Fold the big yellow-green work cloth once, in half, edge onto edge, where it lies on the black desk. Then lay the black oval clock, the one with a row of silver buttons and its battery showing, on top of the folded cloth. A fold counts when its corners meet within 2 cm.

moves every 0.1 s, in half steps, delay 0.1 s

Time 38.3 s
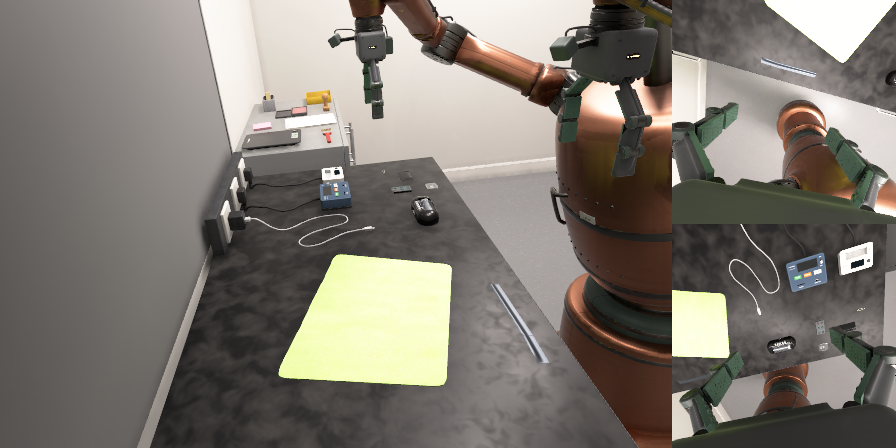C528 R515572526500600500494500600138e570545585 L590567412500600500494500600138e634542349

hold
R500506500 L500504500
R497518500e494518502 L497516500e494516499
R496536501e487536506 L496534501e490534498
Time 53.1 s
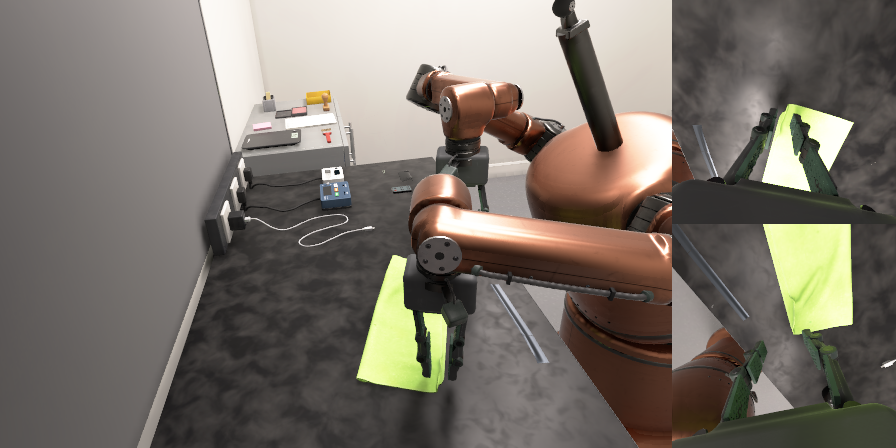C528 R552621452500600500403500525065e553566541 L527633375501600500403501525026e608581349

L500518500
L500510500
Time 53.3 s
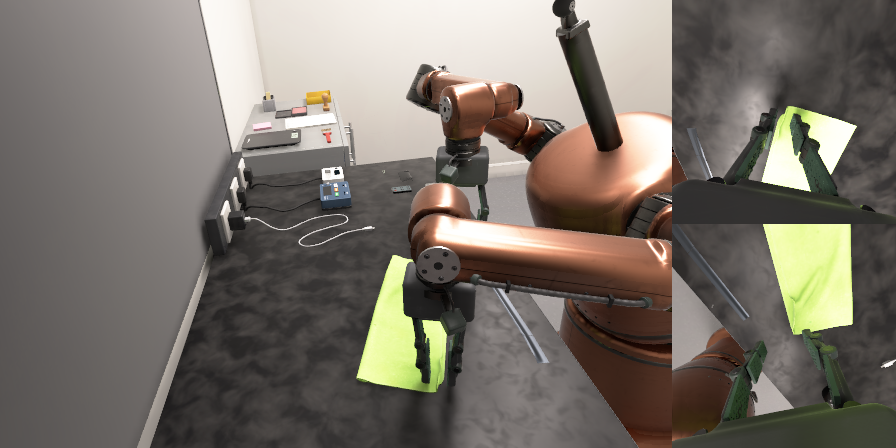C528 R552621452500600500403500525065e553566541 L526636375501600500403501525026e608581349

hold
hold
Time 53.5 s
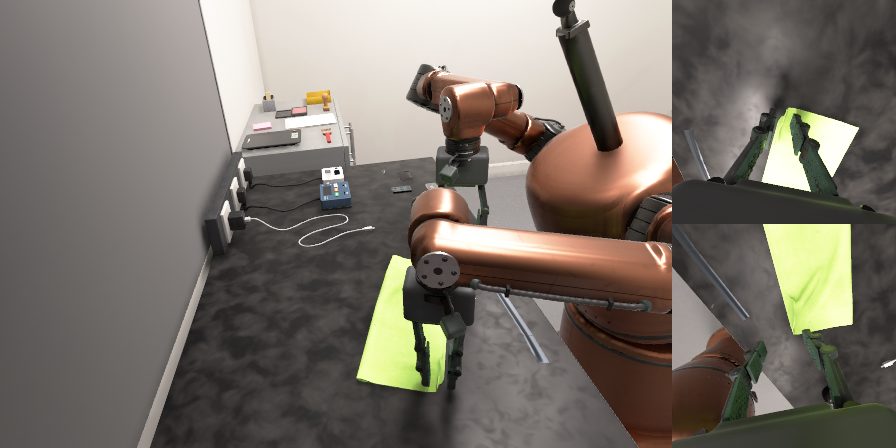C528 R552621452500600500403500525065e553566541 L526637375501600500403501525026e608582349

L501500502500500500475
hold
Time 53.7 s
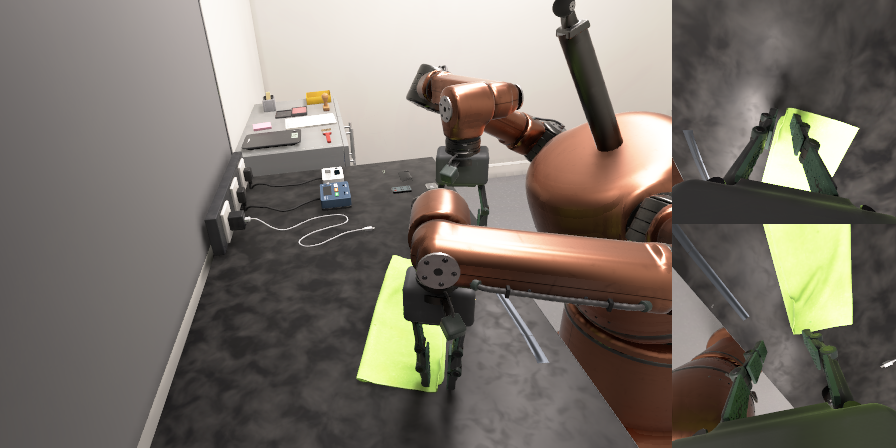C528 R552621452500600500403500525065e553566541 L526637375501600500403500525026e608582349

hold
hold
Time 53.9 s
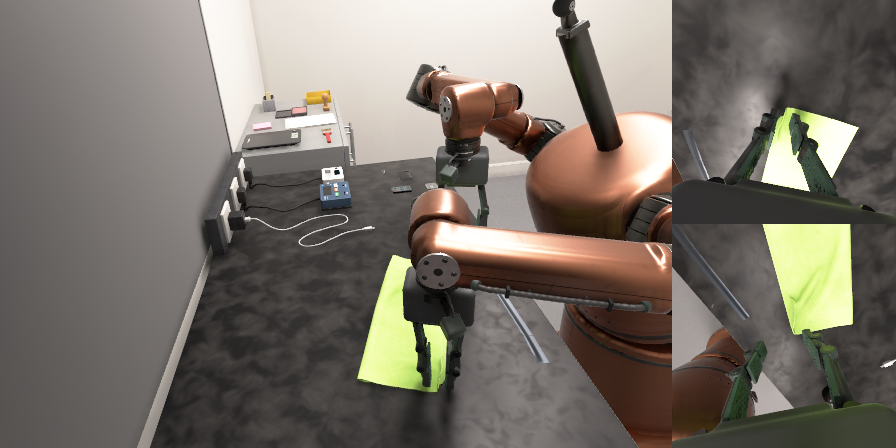C528 R552621452500600500403500525064e553566541 L526637376501600500403500525019e608582349

L502498499
hold
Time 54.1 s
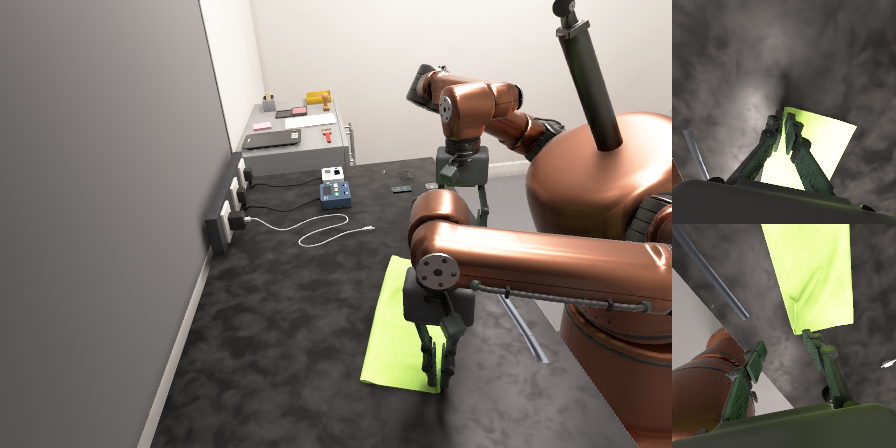C528 R552621452500600500403500525065e553566541 L526637376501600500403501525002e608582349

hold
hold
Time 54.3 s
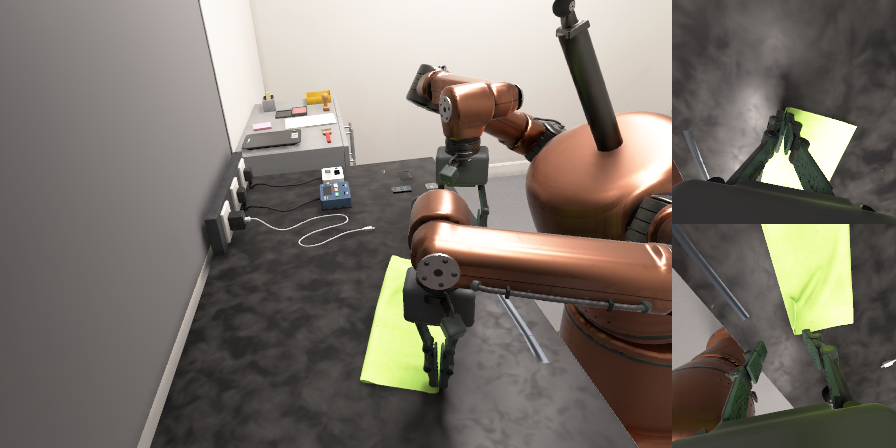C528 R552621452500600500403500525065e553566541 L526637375501600500403501525002e608582349

hold
L501490502
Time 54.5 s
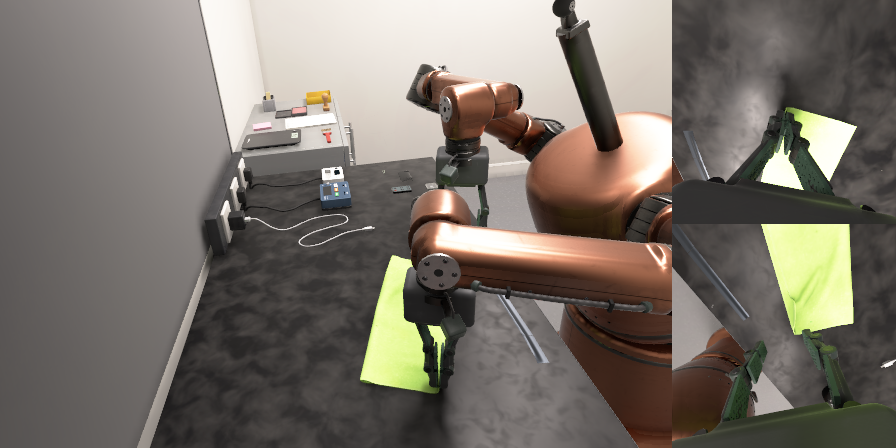C528 R552621452500600500403500525065e553566541 L526637375501600500403501525002e608582349

L501484502
L501484502
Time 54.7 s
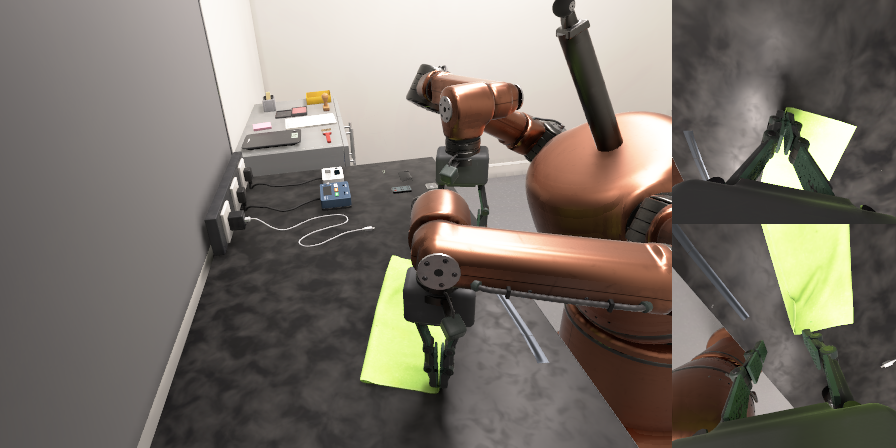C528 R552621452500600500403500525065e553566541 L526637375501600500403501525002e608582349

hold
hold
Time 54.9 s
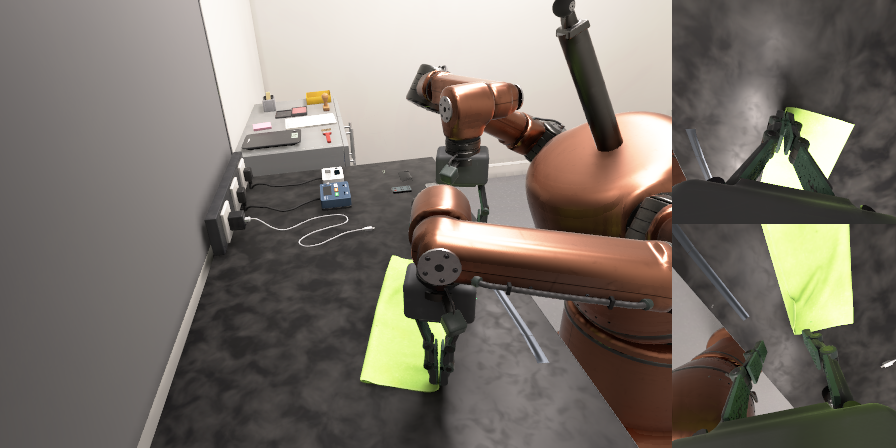C528 R552621452500600500403500525065e553566541 L526635375500600501403500525002e608582349

hold
L503498510
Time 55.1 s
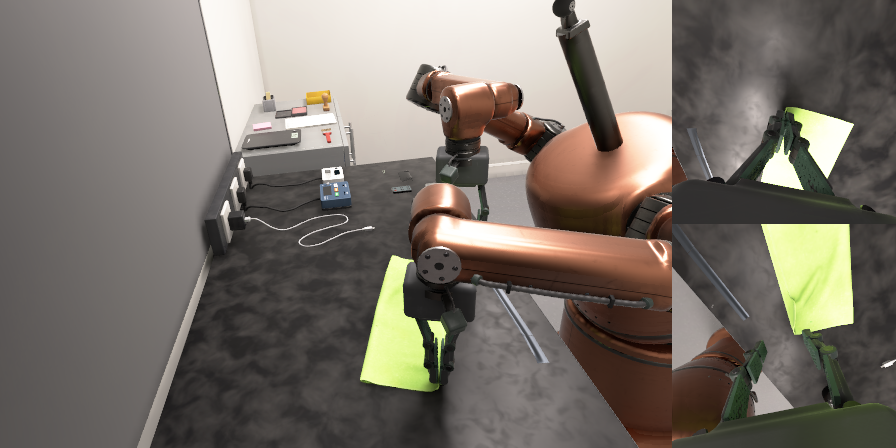C528 R552621452500600500403500525064e553566541 L526635375501600500403500525002e608581349

L506498521
L508502529
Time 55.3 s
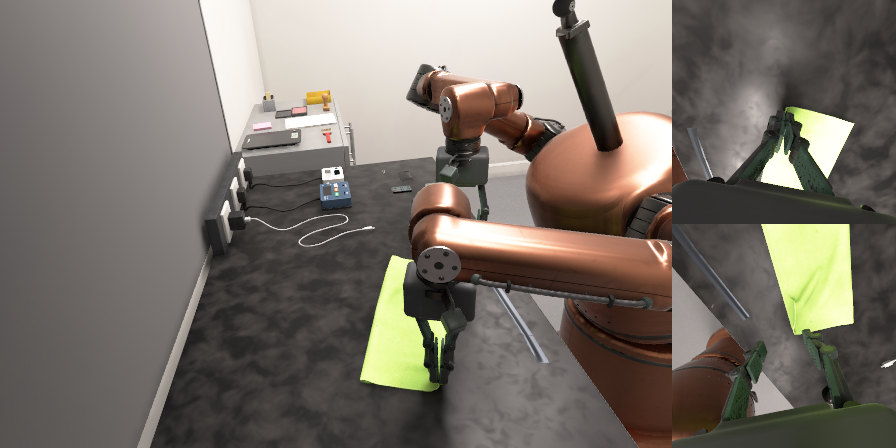C528 R552621452500600500403500525065e553566541 L527635376501600501403500525002e608581349

L511506530500500500528e503490503
L508508522e503496500
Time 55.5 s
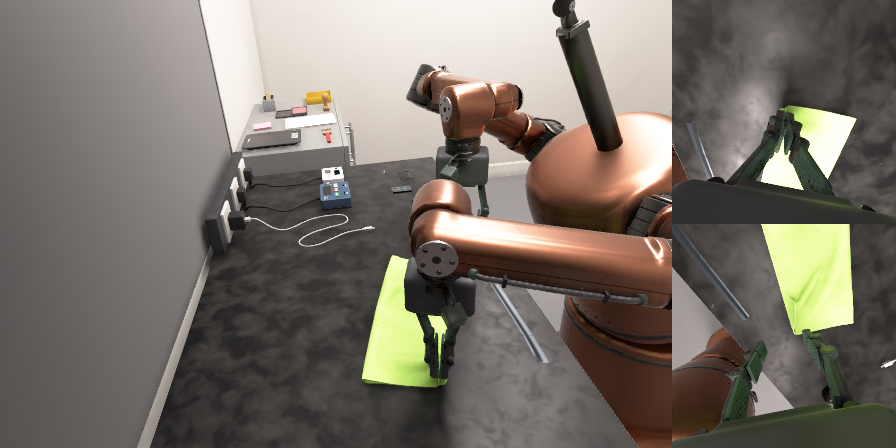C528 R552621452500600500403500525065e553566541 L527635379501600500403500525002e608581349

Le503496500
hold
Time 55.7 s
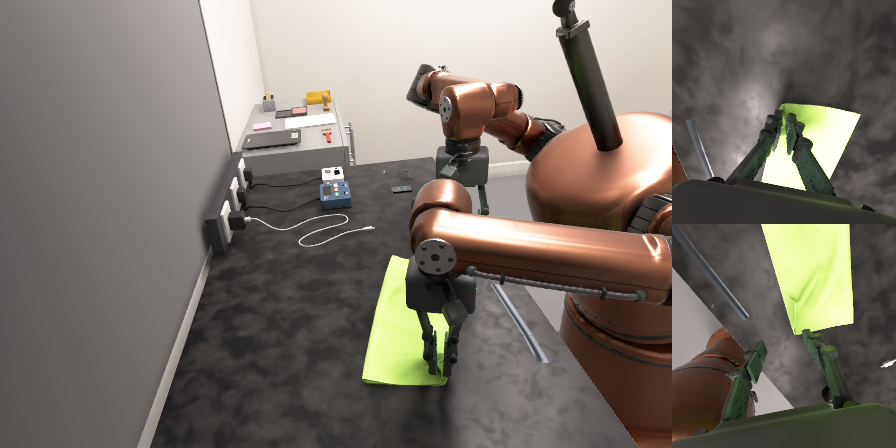C528 R552621452500600500403500525065e553566541 L528636381500600500403500525013e608580349

hold
hold
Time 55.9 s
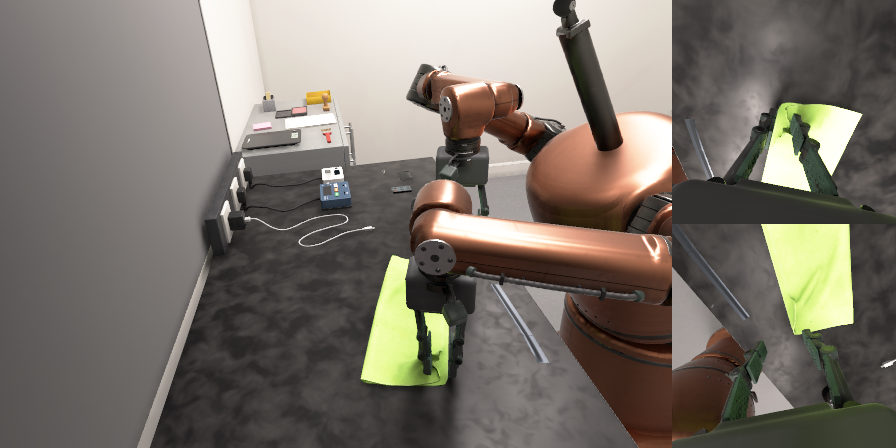C528 R552621452500600500403500525064e553566541 L528636381501600500403500525030e608580349

L504498499
L515498496
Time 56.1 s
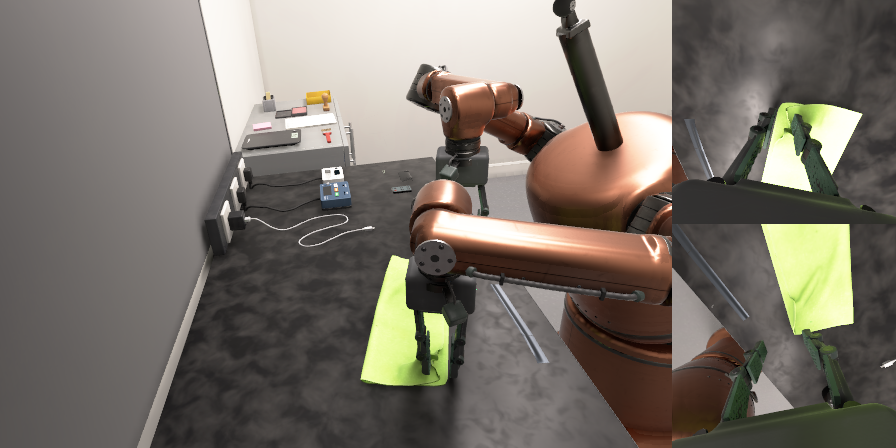C528 R552621452500600500403500525065e553566541 L528636381501600500403500525030e608580349

L528500493
L541500490
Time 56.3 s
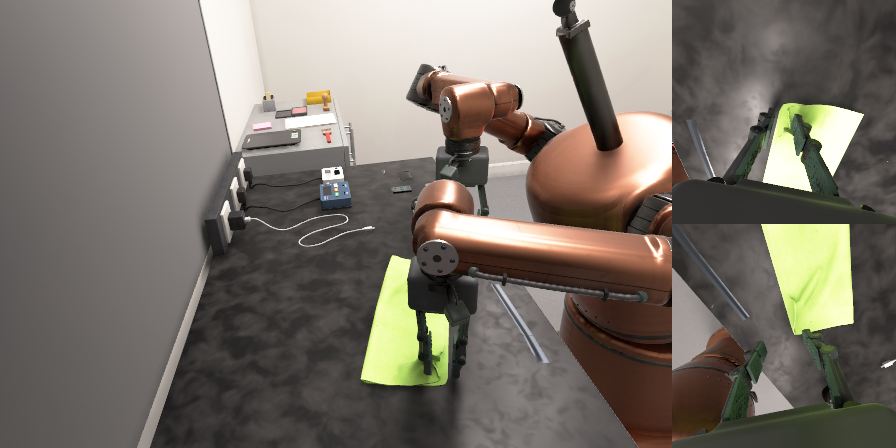C528 R552621452500600500403500525065e553566541 L529636380501600500403501525030e609581349

L547500488
L545498489
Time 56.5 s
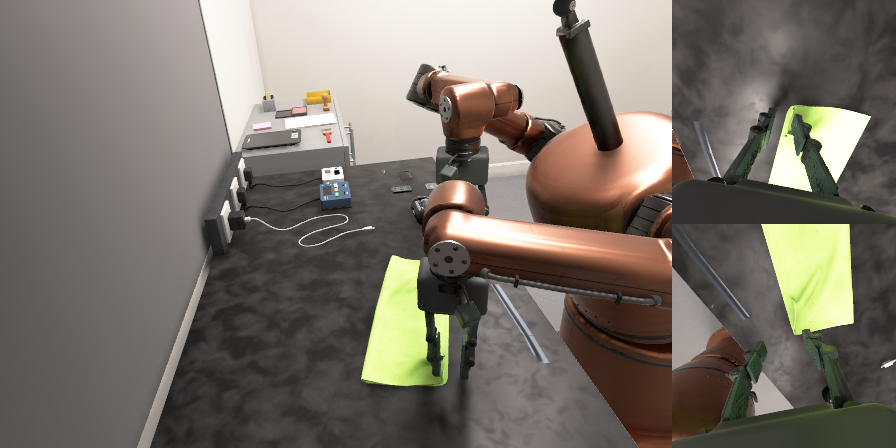C528 R552621452500600500403500525065e553566541 L533636379500600500403500525030e612582347

L537488491500500500535
L522464495
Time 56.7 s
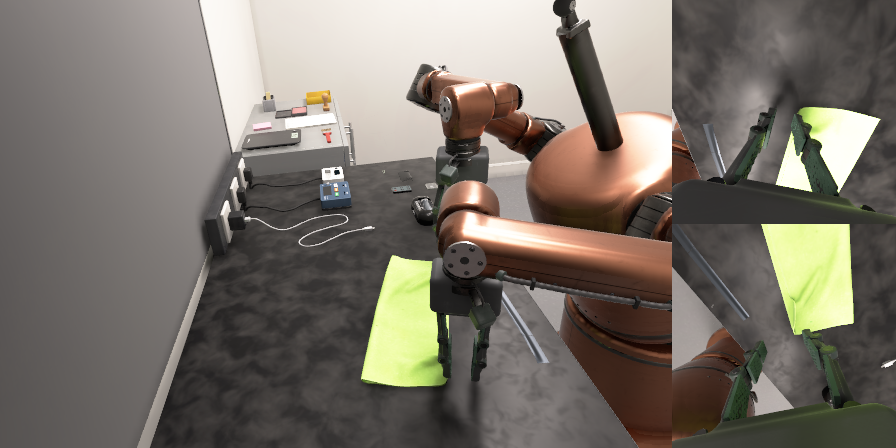C528 R552621452500600500403500525064e553566541 L537636378500600500403500525030e615583346

L509438498
L488422504
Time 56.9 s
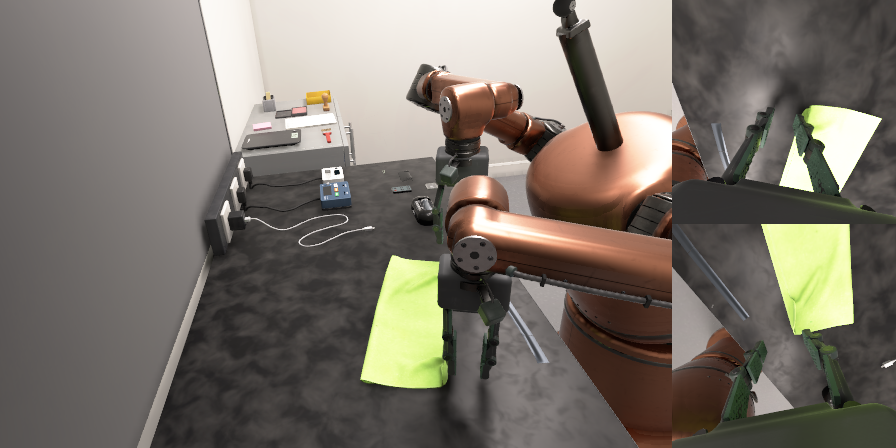C528 R552621452500600500403500525064e553566541 L539633378500600501403500525040e618583345

L473422509
L475446507
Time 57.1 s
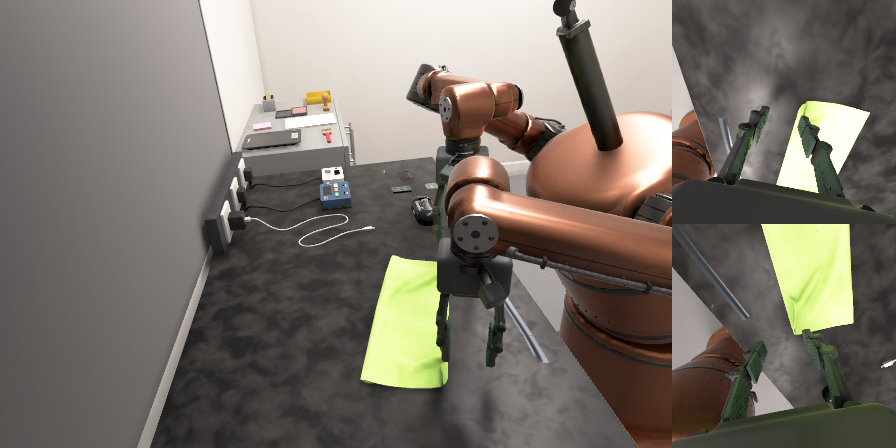C528 R552621452500600500403500525065e553566541 L537626378500600501403500525057e616582346

L487472506
L497492503
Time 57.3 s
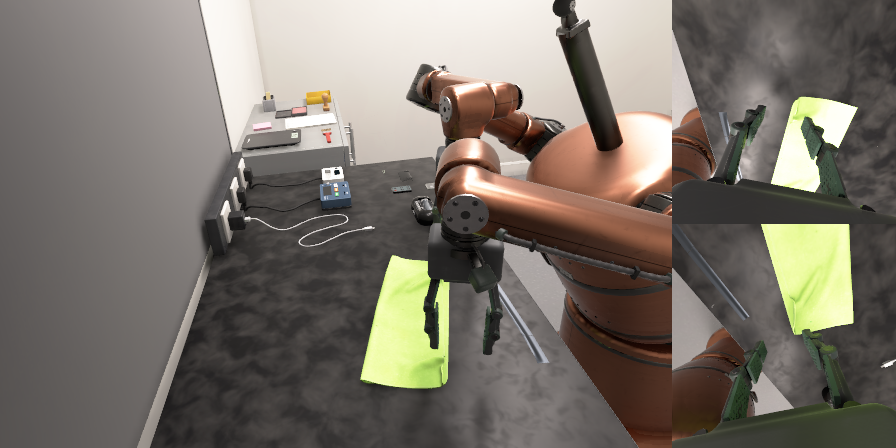C528 R552621452500600500403500525065e553566541 L535622379501600501403500525065e613580348

hold
hold
R499498527500494500520 L492490481
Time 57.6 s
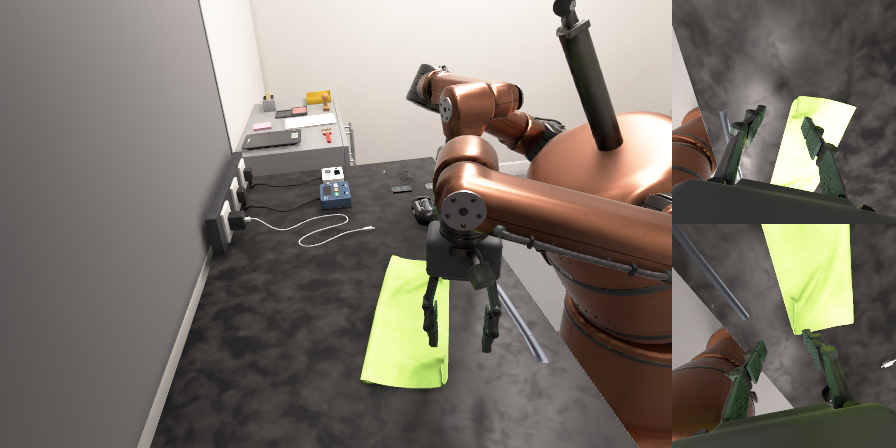C528 R552621452500600500403500525065e553566541 L535621379501600500403500525065e612579348

R496496555500490500500 L483480460
R492494592500488500500e498502587 L470468434e488488510
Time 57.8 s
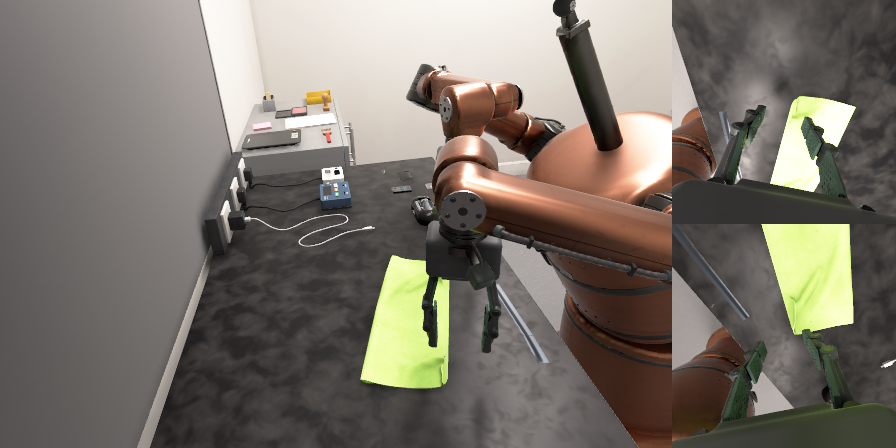C528 R552621453500600501403500524065e553566542 L535621378501600500403500525065e612579348

R491492613500488500500e503502608 L460460419e481484515
R490490628500488500500e508506622 L456454404e472480520
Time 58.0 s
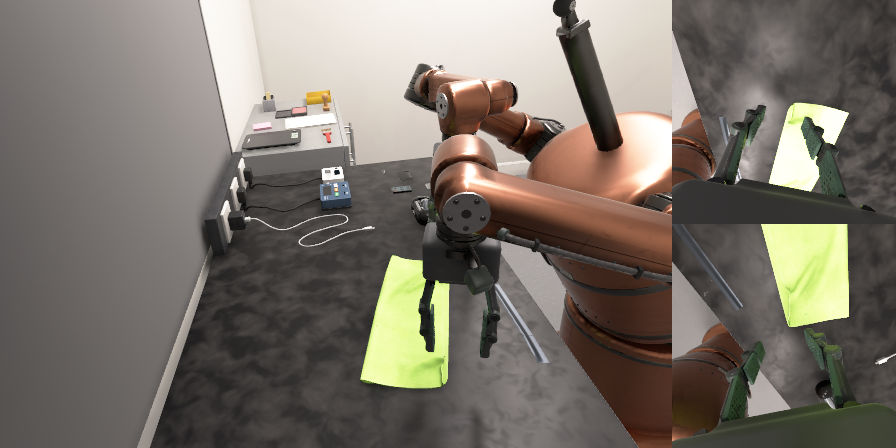C528 R551621460500600500402500520075e553567548 L532619373501600501403500525065e611579349

R490490634502486499500e514512625 L454452401
R489492640502486499500e522514626 L456456404
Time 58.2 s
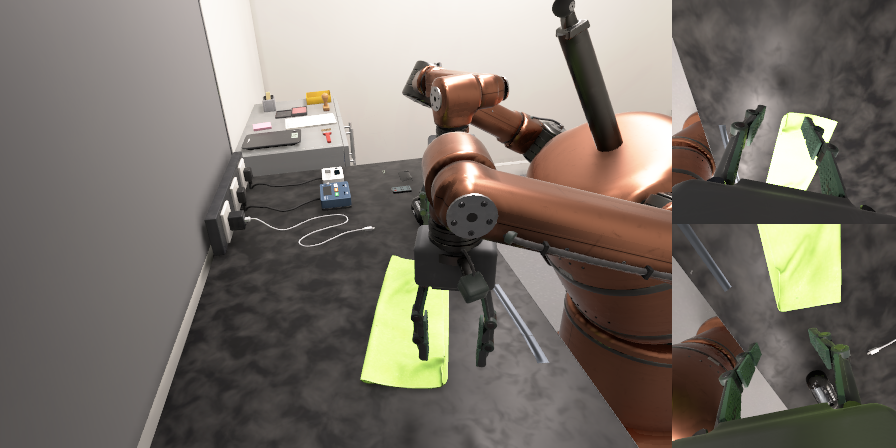C528 R550620471500600500401500517085e553567559 L528615365501600501403500525065e609577350

R489492640502486499500 L461460413
R489492640502488499500 L469468430
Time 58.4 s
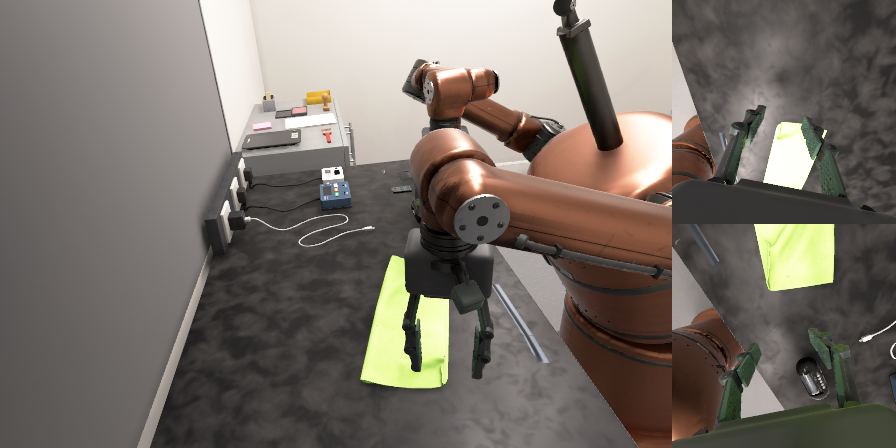C528 R549619483500600500401500512085e555568571 L524611356501600502403500525065e605575353

R489490640502486499500 L476474448
R490494637503486500500 L486484470
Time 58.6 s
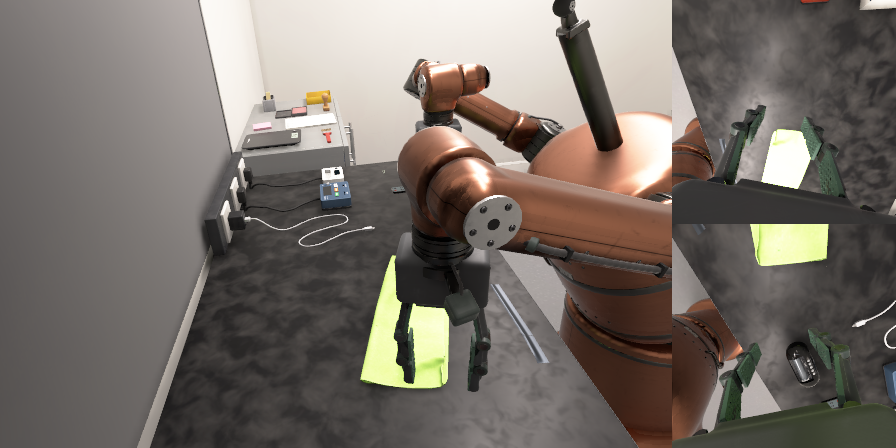C528 R548618495500600499400500509085e557570582 L521608349501600502403500525065e601574355

R490502631503486500500e555524607
R492516612503488500500
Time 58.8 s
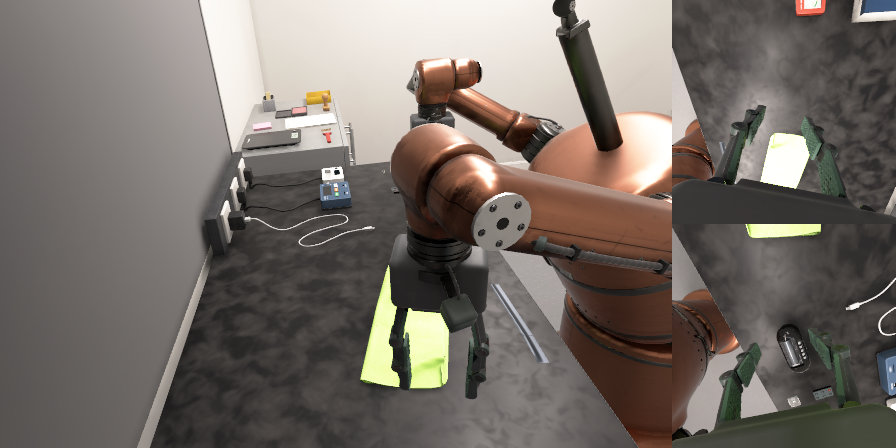C528 R547618507500600499400500504085e561573593 L520606346501600502403500525065e598574357

R493528587502488499500
R496532555502490499500
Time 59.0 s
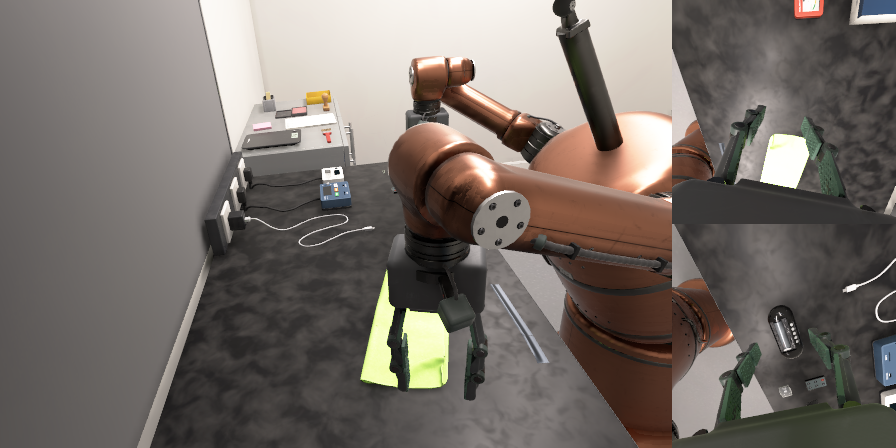C528 R546619517499600500400499500085e566575602 L520606346501600501403500525065e598573357

R497530528
R500518510
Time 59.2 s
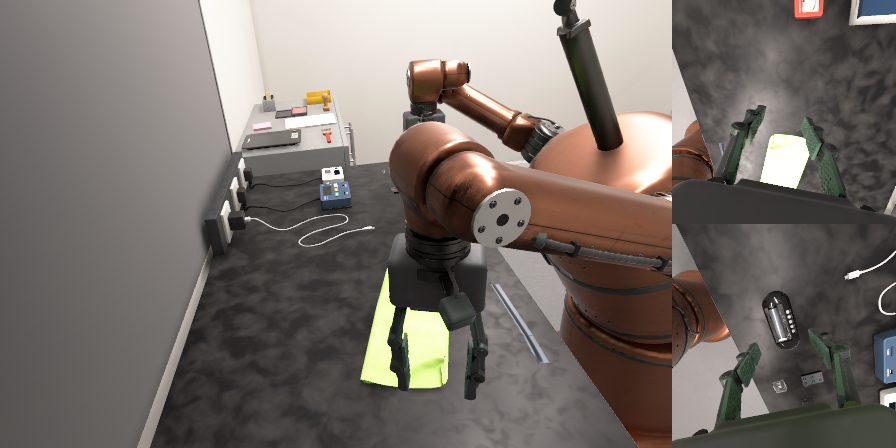C528 R545622523500600500400500497085e569578607 L520606346501600501403500525065e598573357

L502498499
hold
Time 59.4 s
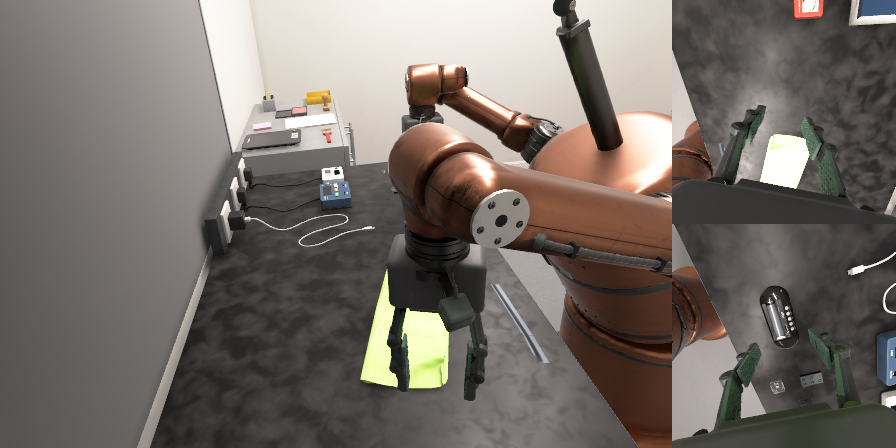C528 R545624525500600500400500496085e570579608 L520606346501600500403500525065e598573357

hold
R501518504
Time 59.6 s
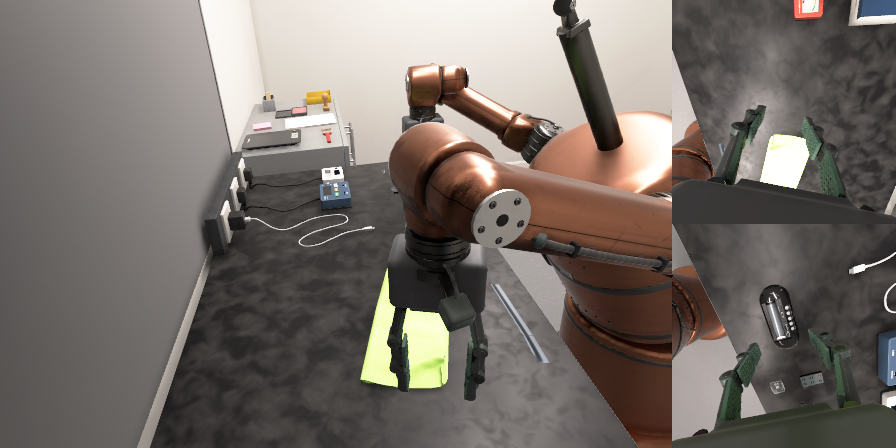C528 R545624525500600500400500496085e569579608 L520606345500600500403500525065e598573357

R502536512500498500500
R503554513
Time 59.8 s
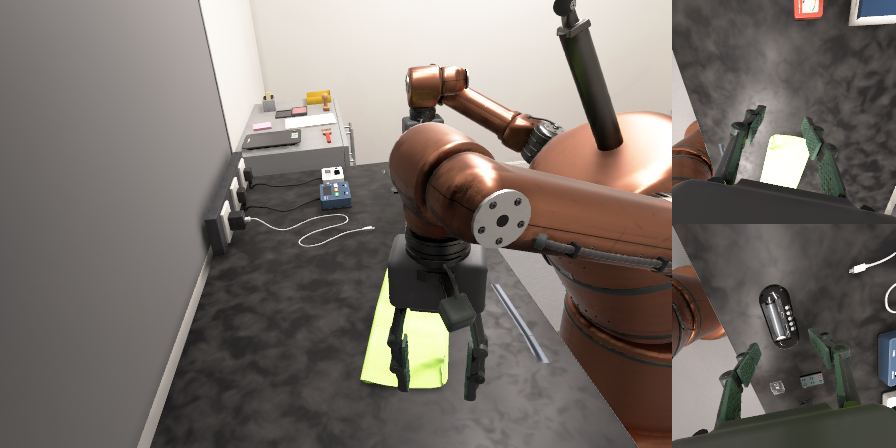C528 R545626525500600500400500496084e570579608 L520606345500600500403500525065e598573357

R502558512
R501550504
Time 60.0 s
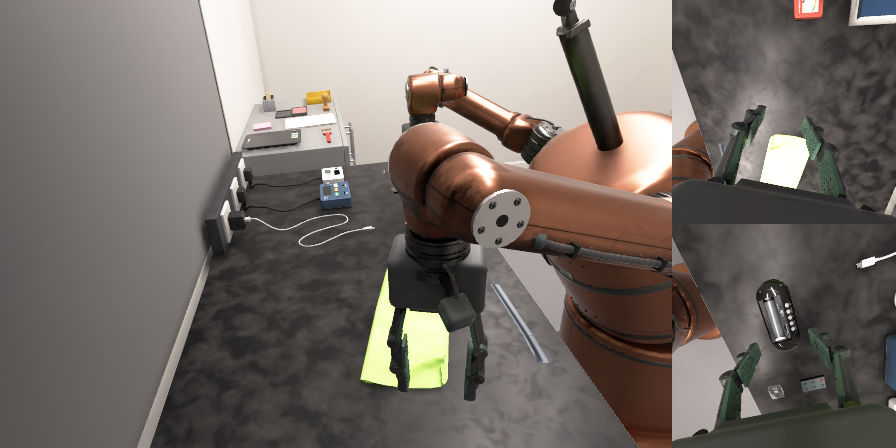C528 R545631526500600500400500495085e570581610 L520606346500600500403500525065e598573357

R501538502
hold
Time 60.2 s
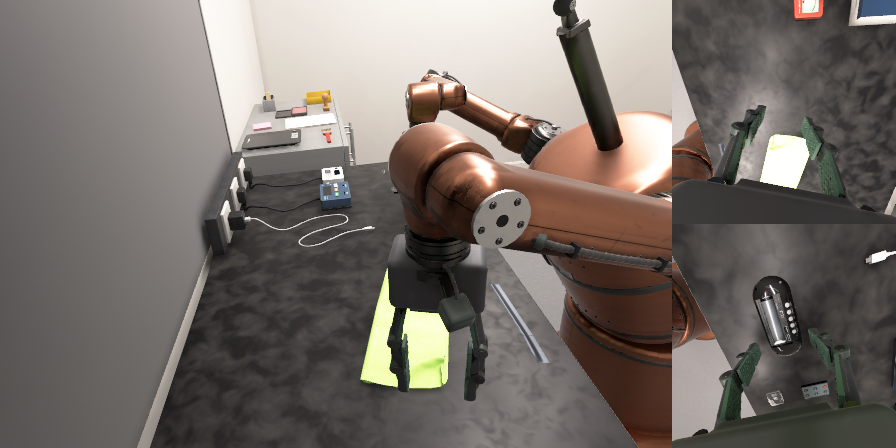C528 R545635527500600500400500495085e570583611 L520606345500600500403500525065e598573357

R503508500
R501502502
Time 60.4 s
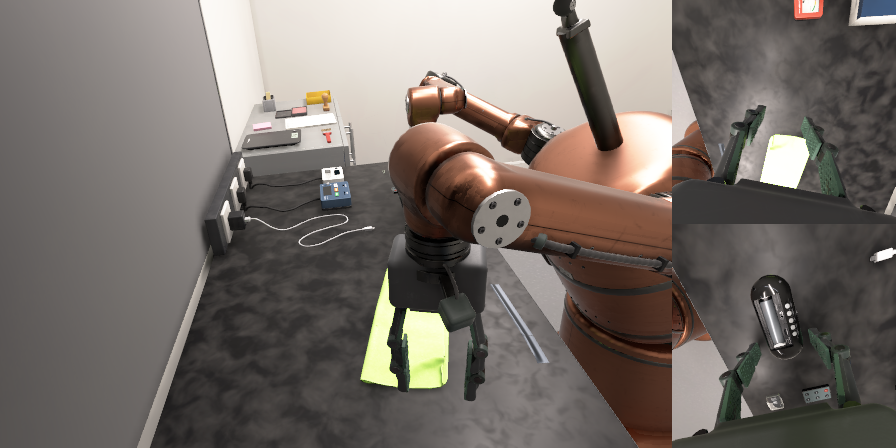C528 R545637527500600500400500495085e570584611 L520606345500600500403500525065e598573357

R501500502500500500460
R500500500500500500460
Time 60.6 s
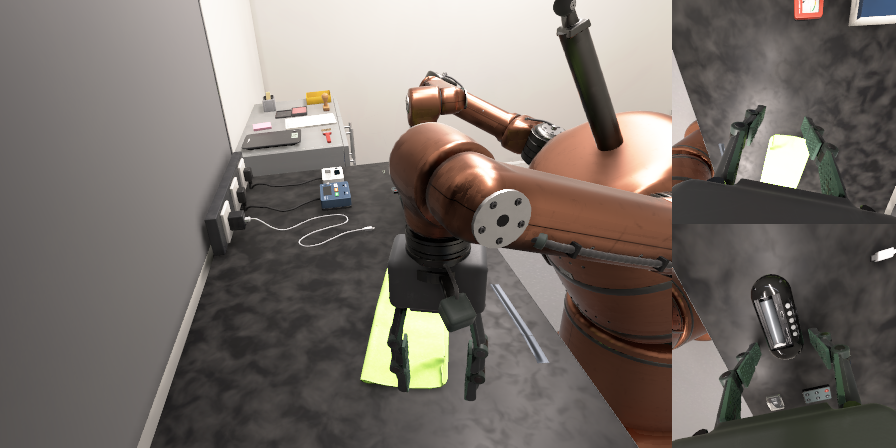C528 R545637527500600500400500495085e570584611 L520606345500600500403500525065e598573357

R500500500500500500460
R500500500500500500460
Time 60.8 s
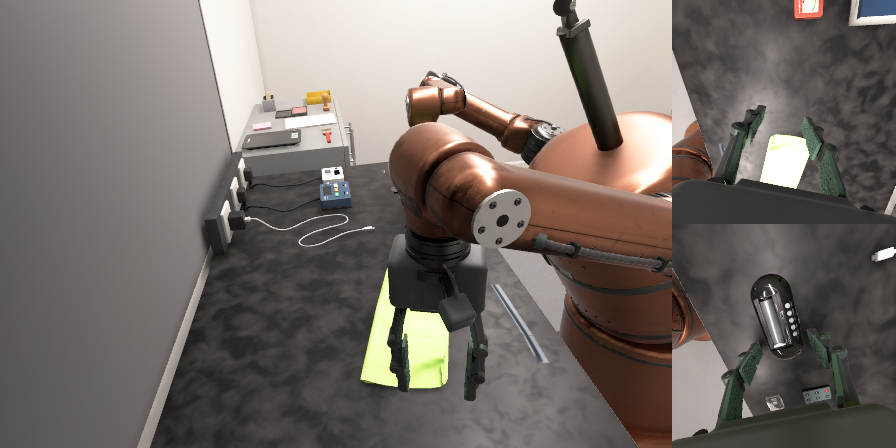C528 R545637527500600500400500495077e570584611 L520606345500600500403500525065e598573357

R500498500500500500460
R500498500500500500460e500494497
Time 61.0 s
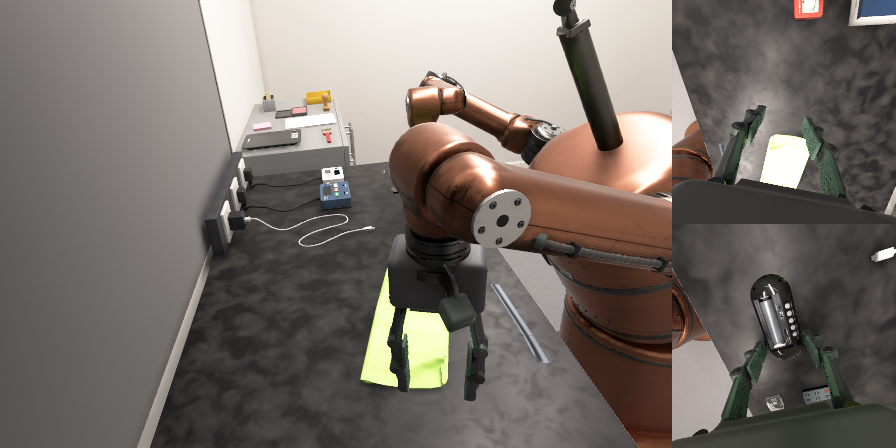C528 R545637527500600500400500495060e570585611 L520606345500600500403500525065e598573357

R502498499500500500460e502494499
R501498502500500500490e502494499
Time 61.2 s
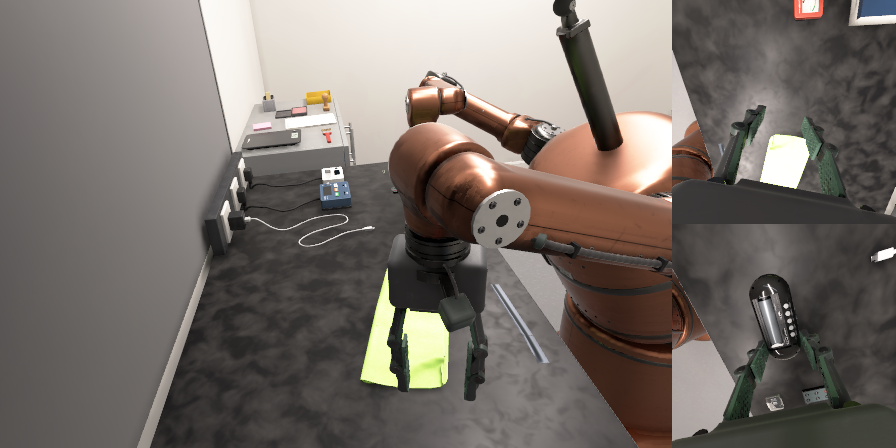C528 R545637527500600500400500495055e570584611 L520606345500600500403500525065e598573357

R501498502501500502490
R501498502501500502490
